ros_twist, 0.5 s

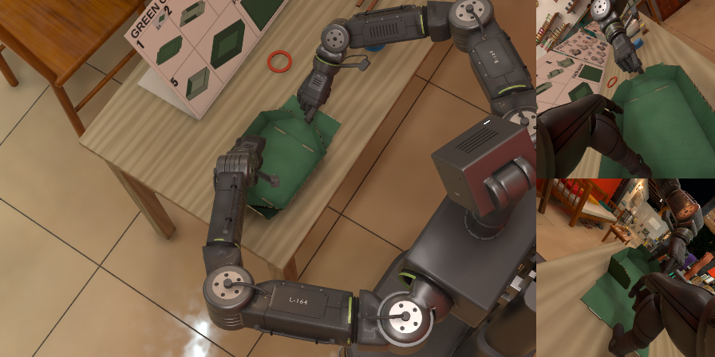R 518 -158 25, -2 16 -99, -8 98 16, 30, tips 13 10 91, 13 69 91, 5 37 63, -8 34 56, -17 33 50. L 547 29 61, 0 0 -100, -42 91 0, 61, tips 13 11 103, 13 -89 104, 5 -37 62, -8 -34 56, -18 -33 50. Base. Camera 35 487 1709, 27 -25 -93, -81 -59 -8

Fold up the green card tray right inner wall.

right_twist: {linear: {x: 0.002, y: 0.002, z: -0.025}, angular: {x: 0.00, y: 0.00, z: 0.00}}
right_gripper: {position: 0.030}
right_thumb: {thumb_x: 0.000, thumb_y: 0.000, thumb_z: 0.000}
right_index: {index_x: 0.000, index_y: 0.000, index_z: 0.000}
right_middle: {middle_x: 0.000, middle_y: 0.000, middle_z: 0.000}
right_ring: {ring_x: 0.000, ring_y: 0.000, ring_z: 0.000}
right_little: {little_x: 0.000, little_y: 0.000, little_z: 0.000}
left_twist: {linear: {x: 0.001, y: 0.000, z: -0.070}, angular: {x: 0.00, y: 0.00, z: 0.00}}
left_gripper: {position: 0.061}
left_thumb: {thumb_x: 0.000, thumb_y: 0.000, thumb_z: 0.000}
left_index: {index_x: 0.000, index_y: 0.000, index_z: 0.000}
left_middle: {middle_x: 0.000, middle_y: 0.000, middle_z: 0.000}
left_ring: {ring_x: 0.000, ring_y: 0.000, ring_z: 0.000}
left_little: {little_x: 0.000, little_y: 0.000, little_z: 0.000}
cmd_vel: {linear: {x: 0.000, y: 0.000}, angular: {z: 0.000}}
